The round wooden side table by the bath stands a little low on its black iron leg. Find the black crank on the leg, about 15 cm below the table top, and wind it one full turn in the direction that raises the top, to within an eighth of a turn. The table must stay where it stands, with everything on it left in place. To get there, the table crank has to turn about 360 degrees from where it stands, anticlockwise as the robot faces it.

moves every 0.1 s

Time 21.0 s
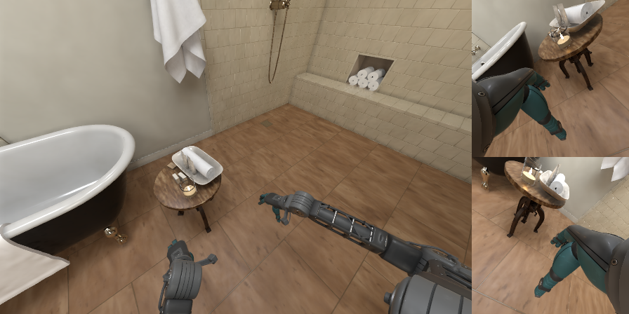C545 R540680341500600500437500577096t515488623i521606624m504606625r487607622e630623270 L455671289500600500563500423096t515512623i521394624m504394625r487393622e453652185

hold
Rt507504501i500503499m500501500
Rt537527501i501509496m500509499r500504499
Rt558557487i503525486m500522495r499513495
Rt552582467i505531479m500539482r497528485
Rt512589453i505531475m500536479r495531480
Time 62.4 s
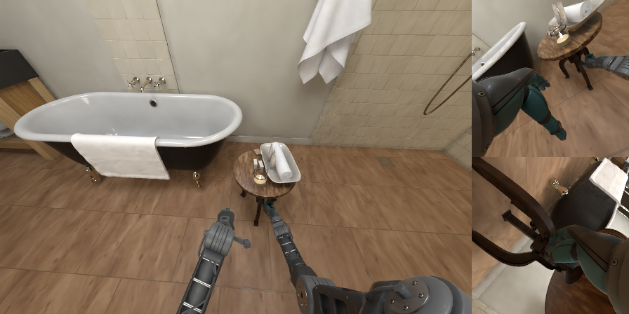C545 R558725381544506589411514543000t533578594i529610622m505541564r490538559e561655261 L494672316500600500496500400096t515512623i521394624m504394625r487393622e459643210

R500502499
R499503499
R499504499
R499503500
R500503500
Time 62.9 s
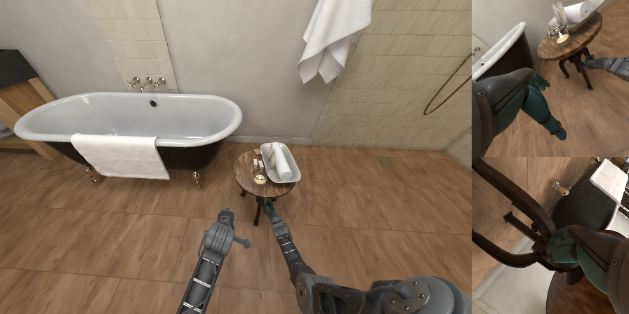C545 R558726380544507589411514543000t533578594i529609622m505541564r490538559e560655263 L494672316500600500496500400096t515512623i521394624m504394625r487393622e459643210

R500504500
R500505500
R500505500i501501499
R500505500i503502499
R500506500
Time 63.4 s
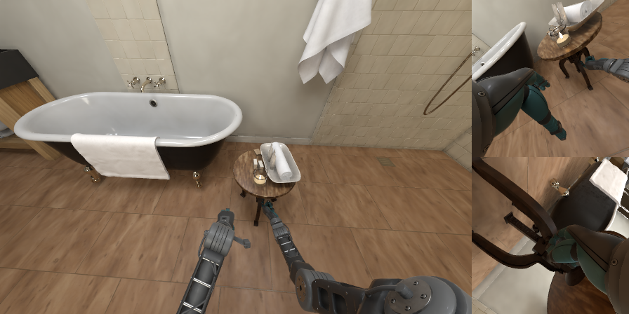C545 R558728381544506590411513543000t533578594i525608622m505541564r490538559e561654265 L494672316500600500496500400096t515512623i521394624m504394625r487393622e459643210

R500507500i504503499
R500507500i507504498
R500508500
Ri510505498
Ri511505498
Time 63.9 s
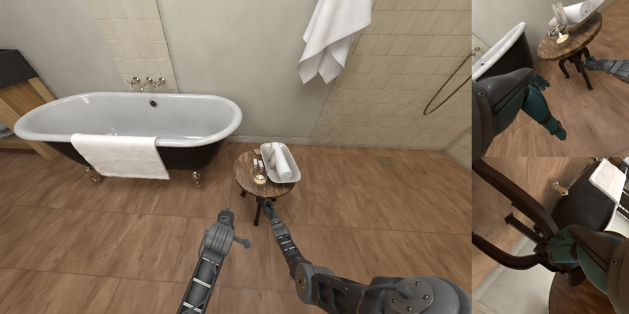C545 R558729381544506590410512543000t533578594i523607622m505541564r490538559e561653268 L494672316500600500496500400096t515512623i521394624m504394625r487393622e459643210

Ri512505498
Ri512505498
R498505498i510506497
Ri510506497
Ri511507497
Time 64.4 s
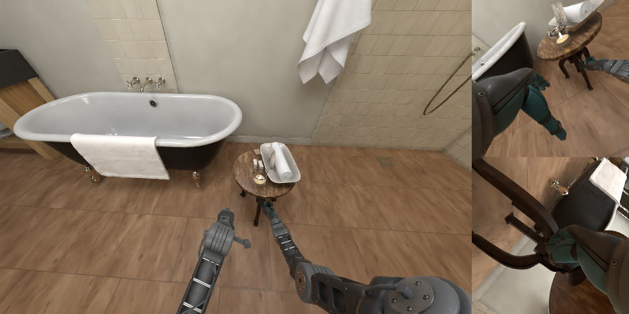C545 R558729381544506590410512543000t533578594i526608622m505541564r490538559e561653269 L494672316500600500496500400096t515512623i521394624m504394625r487393622e459643210

R499504498i512507497
R500503498498501497500
R501502498498502498500i510506496
R502501497i508507496
R503501497499502499500i507505496
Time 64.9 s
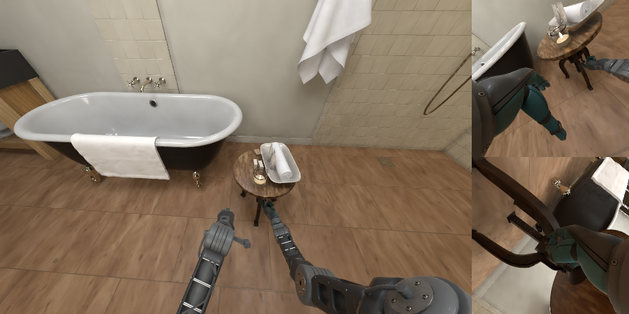C544 R560729381546507589411513544000t533578594i536613620m505541564r490538559e561653267 L494672316500600500496500400096t515512623i521394624m504394625r487393622e459643210

R504502498499502499500i504503498
R505500500500502500500i498498501
R506499501500502500500i491495503
R505499502500502500500i490498502
R506499504500502500500i490496502
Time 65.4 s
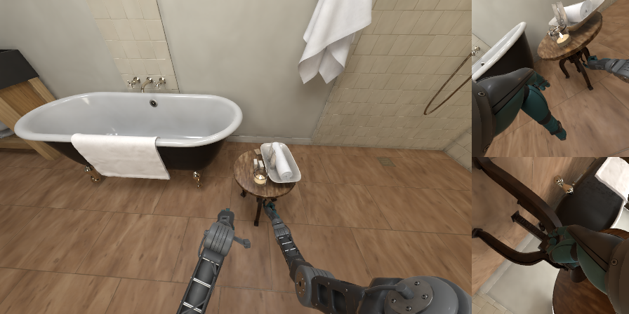C545 R562730380549508587413514547000t533578594i536617618m505541564r490538559e561654267 L493671316500600500496500400096t515512623i521394624m504394625r487393622e459643210

R507498506500503501500i492495503
R508496508i494493504
R507495510501503501500i493489505
R508494511i492488506
R508494510502503500500i492486506
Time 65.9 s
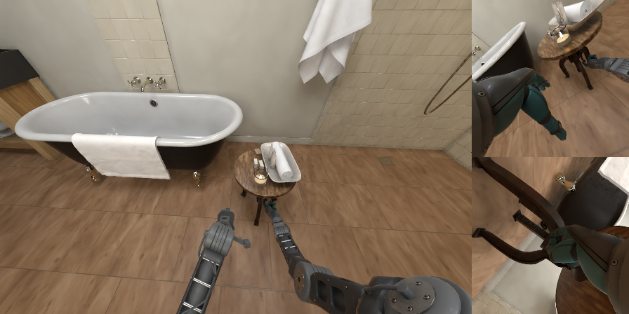C545 R563730382551509586414514550000t533578594i531618617m505541564r490538559e561653269 L493672316499600500496500400096t515512623i521394624m504394625r487393622e459643210

R509496508i493486506
R507499505500503501500i497486505
R507499504500503501500i498486504
R508497506501503500500i500486504
R510496508501503499500i501488504
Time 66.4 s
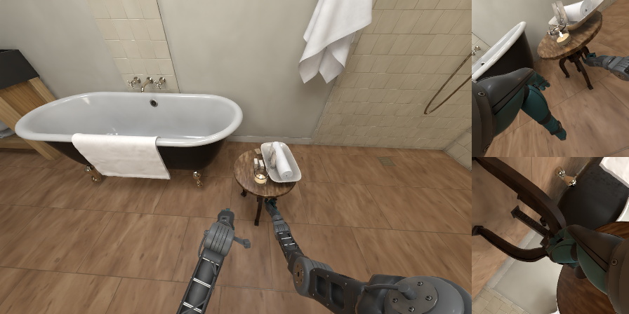C545 R564730384553509584416512552000t533578594i523609621m505541564r490538559e561652272 L493672316499600500496500400096t515512623i521394624m504394625r487393622e460643210

R511495508501503499500i502489504
Ri502489504
Ri503489503
Ri503490503
Ri503491503
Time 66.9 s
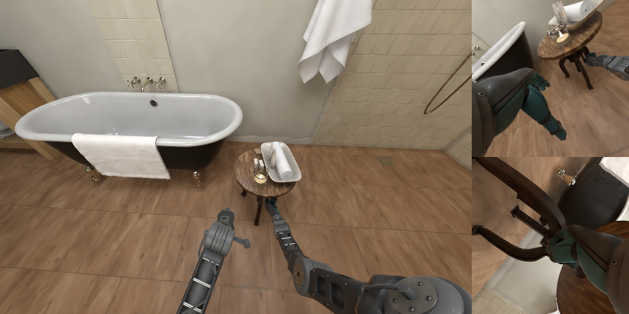C545 R564729384553509584415512552000t533578594i525608622m505541564r490538559e561652272 L493672316499600500496500400096t515512623i521394624m504394625r487393622e460643210

R510496508i504491502
R509496506i504492502
R507496503500504499500i505492502
R504497500i505492502
R503498498
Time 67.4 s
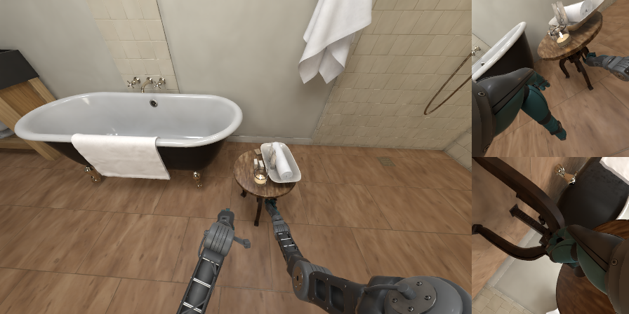C545 R564728383555509583416511553000t533578594i530608622m505541564r490538559e559653269 L493672316499600500496500400096t515512623i521394624m504394625r487393622e459643210

R502499497499503499500i503493502
R500500497
R497501497498503499500i501494502
R495501497498503499500i500497501
R493501497498504500500
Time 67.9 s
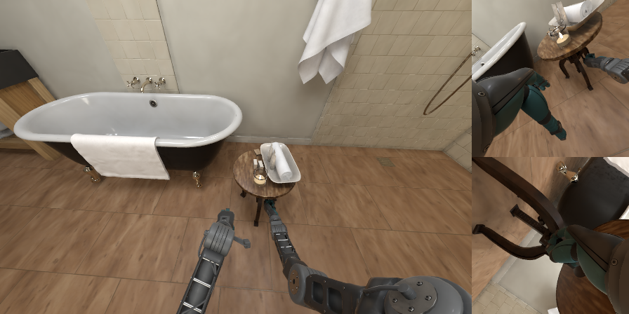C544 R563728382558510581418513556000t533578594i530603624m505541564r490538559e555653267 L494672316500600500496500400096t515512623i521394624m504394625r487393622e459643209

R492500498498504500500
R493500500498504500500i500500501e494499500
R496499504499503500500i499501500
R499498507499503500500i499506498
R499498507499504501500i499506497
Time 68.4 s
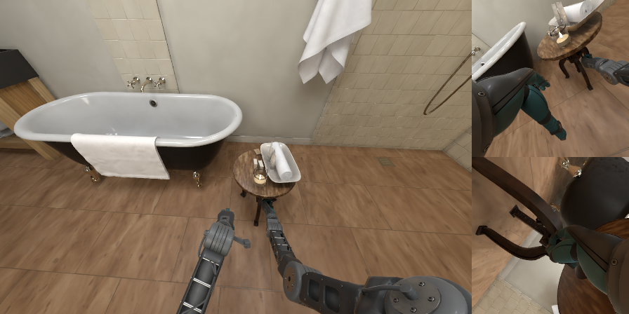C545 R560727384564513576423514562000t533578594i529606623m505541564r490538559e552652268 L494671316500600500496500400096t515512623i521394624m504394625r487393622e459643210

R499500506499504501500i499506498
R498500505499504501500e498497508
R499499504499503501500e499498505
Ri500502499e499499503
R499499502500501500500
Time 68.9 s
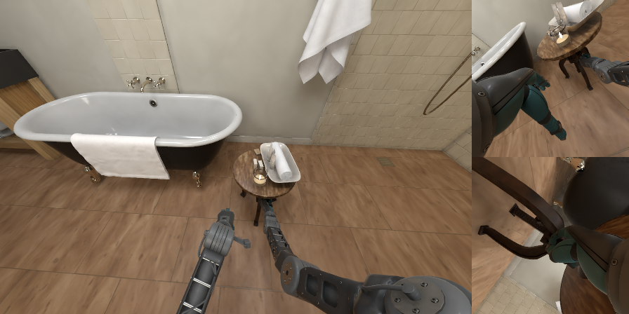C545 R560728385567515573426514566000t533578594i528609622m505541564r490538559e550650271 L494672316500600500496500400096t515512623i521394624m504394625r487393622e459643210

R499500501
hold
Ri501503499
R499500500
R501500500500501500500i501503498
R503501499500502500500
R504500499501503501500i501501499e503501500
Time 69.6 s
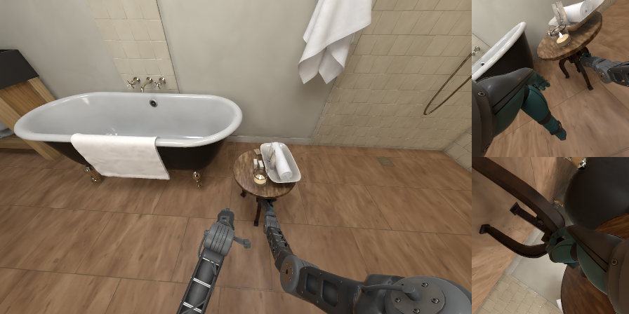C545 R561728385569515571427514567000t533578594i529611620m505541564r490538559e550650272 L494672316500600500496500400096t515512623i521394624m504394625r487393622e459643210

R505500500501503501500e504501500
R506500500e503501500
R506499499500503500500i500499500e502500500
R506500499500504500500i500499501
R506500499501504501500i499495503
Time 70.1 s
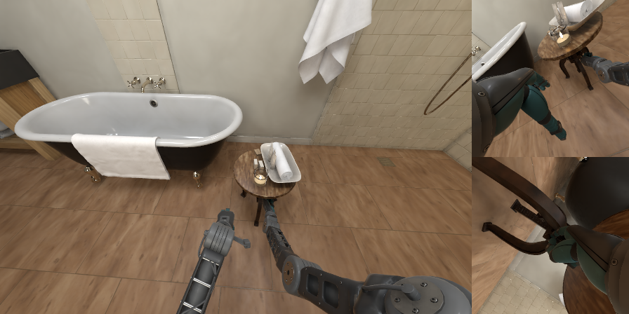C545 R563728385572515568431512571000t533578594i530618618m505541564r490538559e552651272 L493672316500600500496500400096t515512623i521394624m504394625r487393622e459643210

R507499499501504501500i499492504
R507499498501505501500
R508498498501505501500e501500501
R509498499501504500500i497489505e503501499
R511497499501503500500i496488505
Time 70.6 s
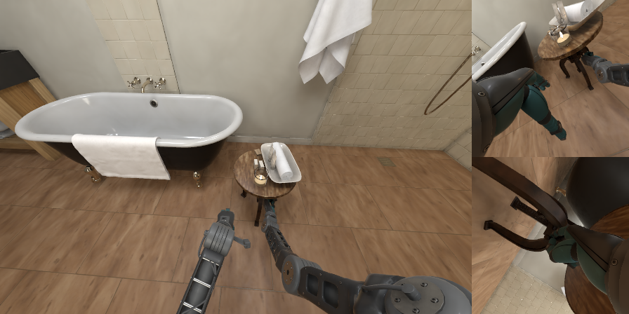C544 R564728384576516563435510575000t533578594i532618618m505541564r490538559e552650272 L493672316499600500496500400096t515512623i521394624m504394625r487393622e459643210

R510497499502503501500i496487506
R509496500502503501500i496488505
R508495500i495487505
R508495500501502501500i495486505e504502495
R509494500502502501500i494485505
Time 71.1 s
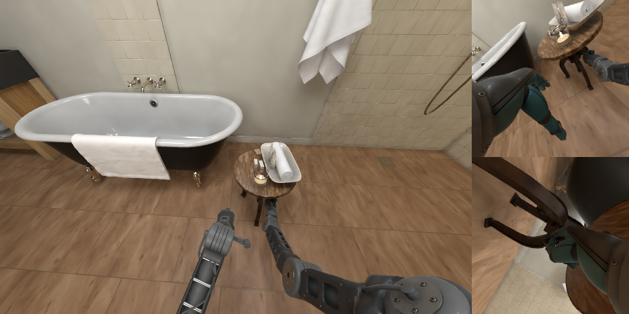C545 R567726383577517561437508577000t533578594i532614620m505541564r490538559e552651271 L493671316499600500496500400096t515512623i521394624m504394625r487393622e459643210

R510494499i493484505
R508494499502501501500i493484505
hold
Ri493486504
hold
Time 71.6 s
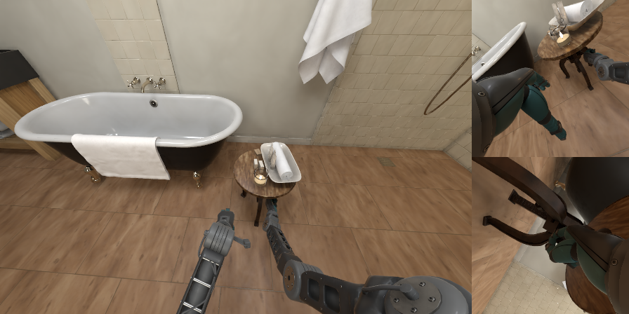C544 R568725383578517561438507578000t533578594i529608622m505541564r490538559e552651269 L493671316499600500496500400096t515512623i521394624m504394625r487393622e459643209

hold
Ri494489503
hold
Ri495490503
R505497499
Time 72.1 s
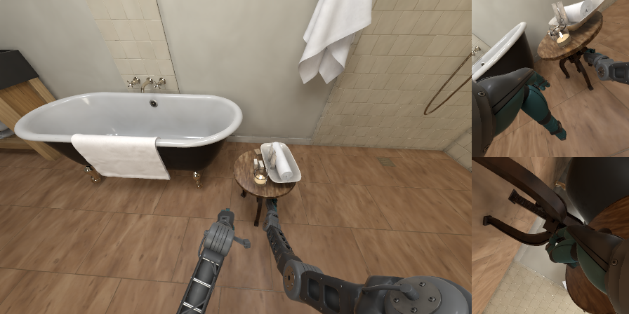C544 R568725383578517560438507578000t533578594i529608622m505541564r490538559e552651269 L493672316499600500496500400096t515512623i521394624m504394625r487393622e459643209

R506495499e505503495
R506494499i495490503e506503493
R506493499i495491502e504503493
Re502502495
R504496500
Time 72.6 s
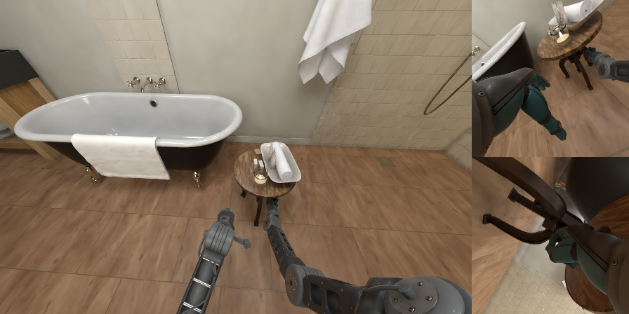C545 R569724383578517560438507578000t533578594i528607622m505541564r490538559e553652267 L493672316500600500496500400096t515512623i521394624m504394625r487393622e459643210

hold
hold
R501501500i495493502
R498505500
R497506500i496496502
R496506499
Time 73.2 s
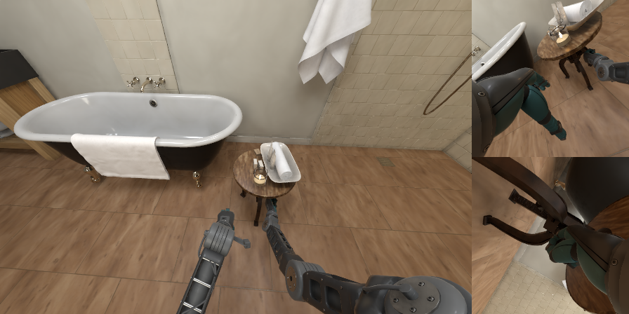C545 R568726383578516560438506578000t533578594i524602624m505541564r490538559e554652270 L494672316500600500496500400096t515512623i521394624m504394625r487393622e459643210

R496505496
R497504493500499500500i504506498
R498503489500498500500i505507497
R499501486e505507481
R500500481500497500500i502503499e509509473
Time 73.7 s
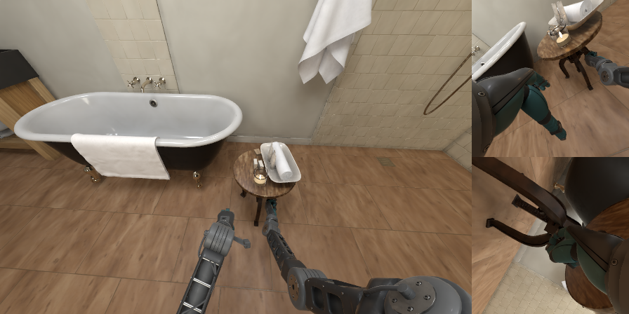C545 R566727378577516562436506577000t533578594i528609621m505541564r490538559e555653266 L494672316500600500496500400096t515512623i521394624m504394625r487393622e459643210

R501500477500496499500e512508469
R502500474500495498500e514507468
R503500473501495498500e516506467
R503499473501495498500e519504468
R503498474500495499500e521502471
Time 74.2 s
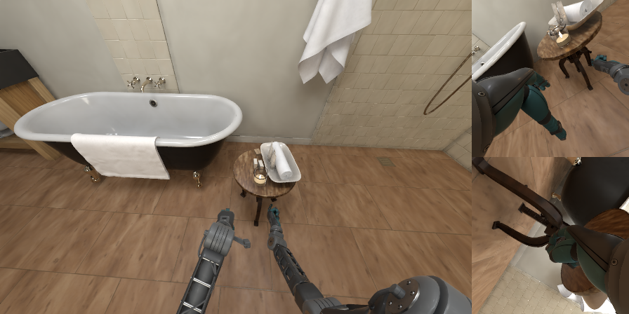C545 R568726364571514569430508571000t533578594i529610622m505541564r490538559e563656248 L494671316500600500496500400096t515512623i521394624m504394625r487393622e459643210

R504497475500495499500e522500473
R505497476500495499500e523499475
R504498476500495499500e525498478
R504499475500495499500e526496480
R505500474500494498500e527495481
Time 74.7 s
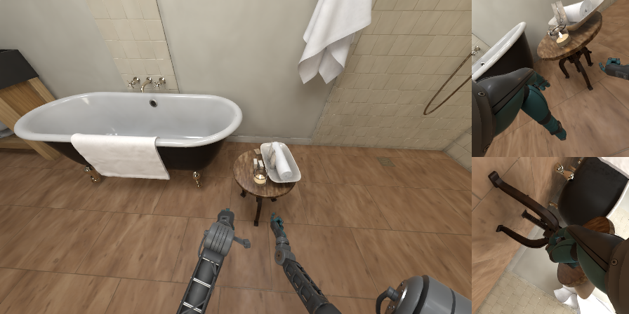C545 R569726350564514575423509564000t533578594i529610622m505541564r490538559e576656235 L494672316500600500496500400096t515512623i521394624m504394625r487393622e459643210

R506499474501494498500e527494483
R506499473501495499500e524493482
R505499474500495499500e519492483
R503500484e511495489
R501500495
